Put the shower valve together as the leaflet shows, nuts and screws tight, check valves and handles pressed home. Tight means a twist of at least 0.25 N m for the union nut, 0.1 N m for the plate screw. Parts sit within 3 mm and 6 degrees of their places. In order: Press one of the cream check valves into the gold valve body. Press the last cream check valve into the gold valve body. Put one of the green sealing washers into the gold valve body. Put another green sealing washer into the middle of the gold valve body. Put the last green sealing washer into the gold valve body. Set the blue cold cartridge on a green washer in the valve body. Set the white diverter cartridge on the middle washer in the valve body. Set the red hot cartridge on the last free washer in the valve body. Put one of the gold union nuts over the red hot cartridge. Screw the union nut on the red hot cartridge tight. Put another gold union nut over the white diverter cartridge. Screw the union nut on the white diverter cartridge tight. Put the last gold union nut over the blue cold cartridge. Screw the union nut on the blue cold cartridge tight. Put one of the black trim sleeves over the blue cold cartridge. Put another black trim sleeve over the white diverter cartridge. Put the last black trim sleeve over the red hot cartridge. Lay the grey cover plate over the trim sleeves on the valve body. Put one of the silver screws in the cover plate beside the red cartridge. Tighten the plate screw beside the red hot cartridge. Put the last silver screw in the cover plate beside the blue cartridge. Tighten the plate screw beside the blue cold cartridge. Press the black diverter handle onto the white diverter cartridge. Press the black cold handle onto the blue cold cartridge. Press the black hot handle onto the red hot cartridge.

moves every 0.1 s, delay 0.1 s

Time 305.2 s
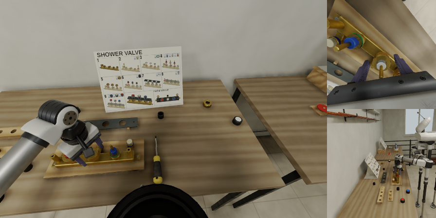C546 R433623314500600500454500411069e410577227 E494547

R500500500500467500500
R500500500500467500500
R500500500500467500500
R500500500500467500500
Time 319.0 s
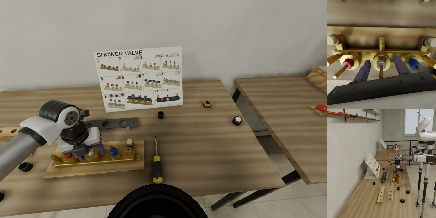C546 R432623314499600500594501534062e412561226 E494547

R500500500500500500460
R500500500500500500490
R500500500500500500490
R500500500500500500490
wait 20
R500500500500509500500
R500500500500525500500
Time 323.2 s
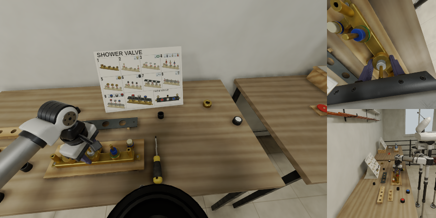C546 R433624314501600501468501405045e411570226 E494547

R500500500500543500500
R500500500500543500500
R499500500500543501500
R499500500500534501500
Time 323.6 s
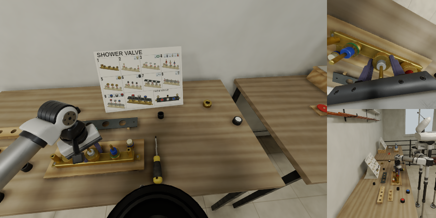C546 R433624314501600500420501440045e411571226 E494547

R500500500500518500500
hold
hold
R500500500500500500524e501488499
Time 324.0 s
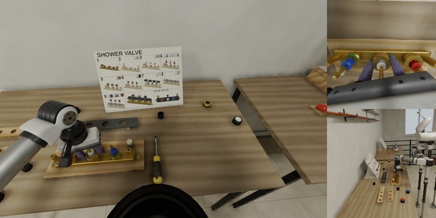C546 R433624314501600500406501467045e411572226 E494547

Re501488499
hold
hold
hold
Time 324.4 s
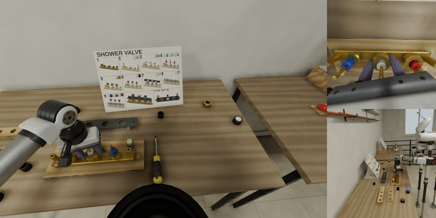C547 R434626310501600500406501467045e412572223 E494547

hold
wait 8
R500500500500500500460
R500500500500500500460
R500500500500500500460
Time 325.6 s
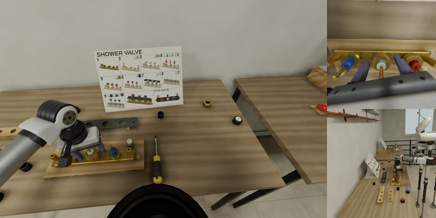C547 R434626310501600500406501467069e412572223 E494547

R500500500500500500460
R500500500500500500460
R500500500500500500490
R500500500500500500490
R500500500500500500490
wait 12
R500500500500500500523
hold
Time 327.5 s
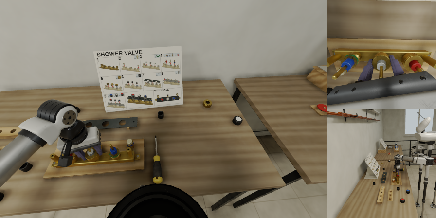C547 R434626310501600500406501467045e412572223 E494547

hold
hold
hold
hold
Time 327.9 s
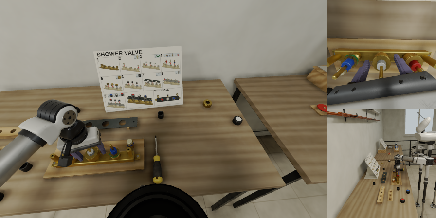C547 R434626310501600500406501467068e412572223 E494547

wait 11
R500500500500493500500
R500500500500481500500
R500500500500471500500
R500500500500467500500
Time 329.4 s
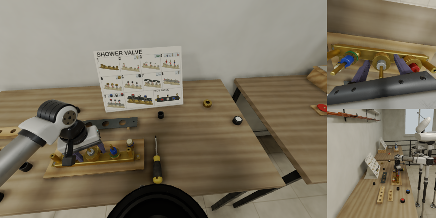C547 R434626310501600500412501452068e412571222 E494547

R500500500500466500500
R500500500500467500500
R500500500500467500500
R500500500499467500500
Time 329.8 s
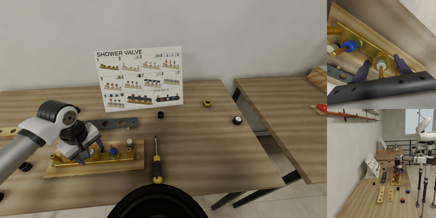C547 R434626310501600501443501418068e412569222 E494547

R500500500499467500500
R500500500500467500500
R500500500500467500500
R500500500500467500500
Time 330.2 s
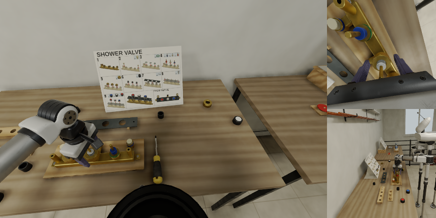C547 R434626310500600500486500401068e413567222 E494547

R500500500500467500500
R500500499500467500500
R500500499500466500500
R500500500500466500500
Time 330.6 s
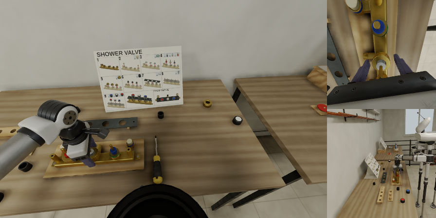C547 R434626310500600500532500405068e413564222 E494547

R500500500500467500500
R500500500500467500500
R500500500500467500500
R500500501500467500500
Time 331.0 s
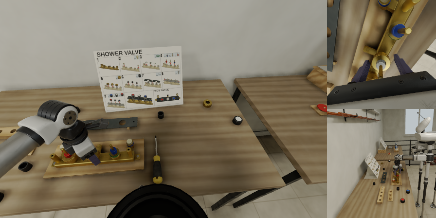C547 R434626310500600500571500430068e413561222 E494547

R499500501500467500500
R500500500500467500500
R500500500500467500500
R500500500500467500500
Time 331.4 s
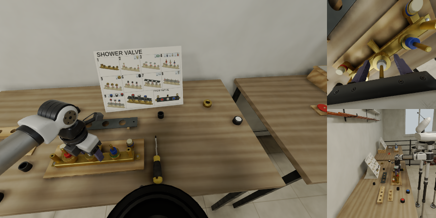C547 R434626310500600500595500469068e414558222 E494547

R500500500500467500500
R500500500500467500500
R501500500500467500500
R500500500500473500500
